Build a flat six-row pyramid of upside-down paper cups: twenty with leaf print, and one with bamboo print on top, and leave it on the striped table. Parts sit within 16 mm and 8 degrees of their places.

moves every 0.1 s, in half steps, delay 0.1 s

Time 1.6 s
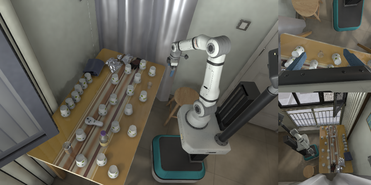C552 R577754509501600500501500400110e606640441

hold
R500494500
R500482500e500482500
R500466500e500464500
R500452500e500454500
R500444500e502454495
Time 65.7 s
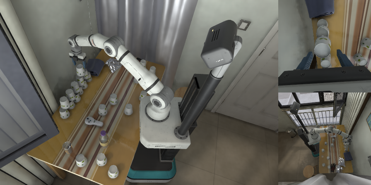C552 R403758513500600500596500470071e474665463

R590498446
R596516444
R596530445
R594538446
R593544447
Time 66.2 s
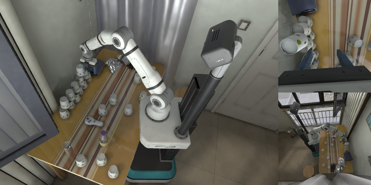C552 R425762500500600500596500471071e484648458

R592550450501502497500
R588552451
R588554451
R589556453
R587556454
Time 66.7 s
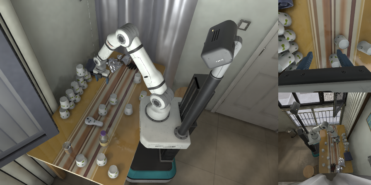C552 R451777486500600500595500470071e491641455

R584558453
R579558455
R562550467
R543538477
R521520489
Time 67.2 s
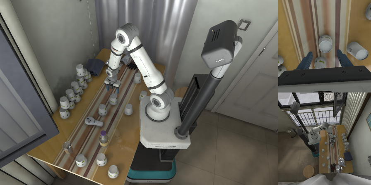C552 R468791476500600500595500470071e490644458

hold
R500500500
hold
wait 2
R494522502
R489546505500500500497
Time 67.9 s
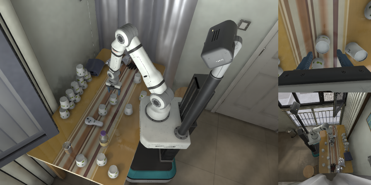C552 R469792476501600500595499470071e489644459

R489568505500500500508
R496576502
R500566500500500500497
R500548500
R500524500
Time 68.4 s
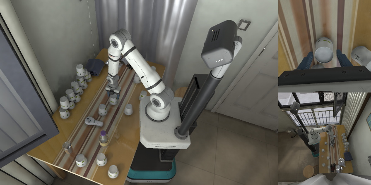C552 R467809476501600500595499470069e479660466

hold
R500498500501500502497
hold
R500500500500500500497
hold
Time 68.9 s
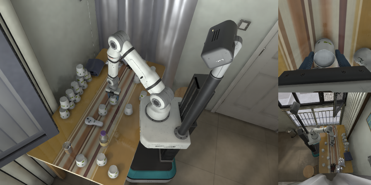C552 R467811476500600500595500470059e479661467

R502500499500500500497
hold
hold
R496478502
R488456503500500500497
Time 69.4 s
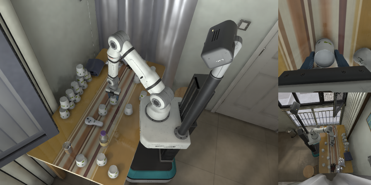C552 R467811476501600500595499470057e480660466

R468436507500500500496
R446430512
R428428520
R420430521
R415434521500500500497
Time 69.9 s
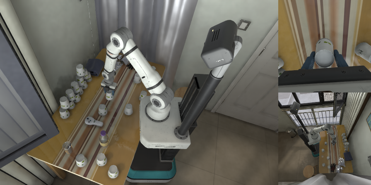C552 R455794479501600500595499470054e484649458

R414438522500500500496
R412440523500500500508
R412442523
R410444524498500501508
R410444524
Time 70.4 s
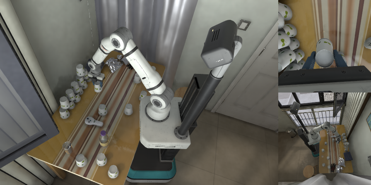C552 R435779485501600500595499470051e482647454

R407446522
R407450521
R404460520
R406468519
R424482515501498502500
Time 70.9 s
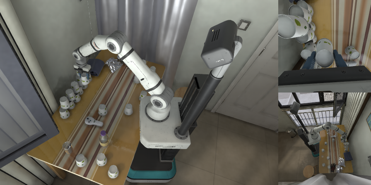C552 R408764491501600500595499470050e474656453

R446494510
R472498506
hold
hold
R502500499
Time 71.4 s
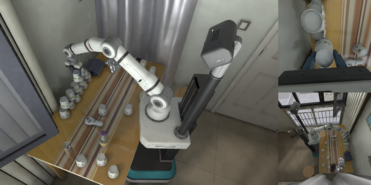C552 R398763493501600500596499470050e470661454

R498502501
R489510509
R481520517
R480532519
R483536516
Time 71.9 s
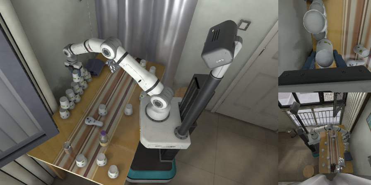C552 R396765494501600500596499470050e469664455

R491528508
R497518503500500500522
R500508500
hold
R500502500
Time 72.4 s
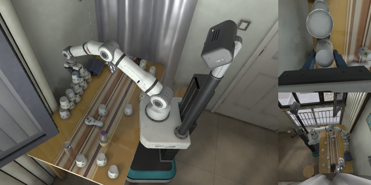C552 R394771497501600500596499470060e466671457

hold
hold
hold
hold
R500472500
R502446499
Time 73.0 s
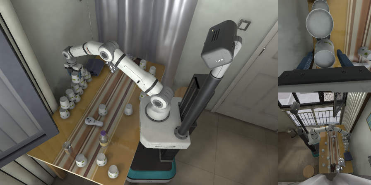C552 R394771497501600500596499470072e466671457

R508434499
R523440499
R556458498
R590474496
R611492496
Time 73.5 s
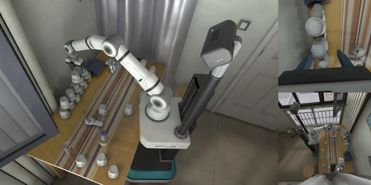C552 R405757496501600500596499470072e475655455

R617506493
R617520493
R615524494
R615526494
R617526493
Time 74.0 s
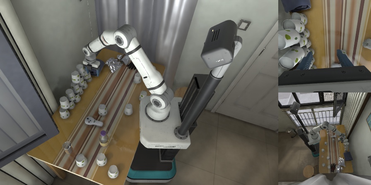C552 R432761495500600500596500471072e487643454

R614528492
R614528492
R614530492
R615530494502502499500
R613530495
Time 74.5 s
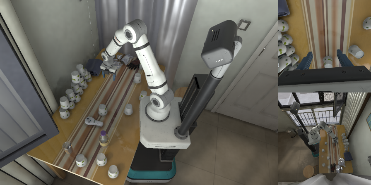C552 R465770492500600500595500470072e502634456

R612530493
R614530492
R614530492
R613530495
R612532493
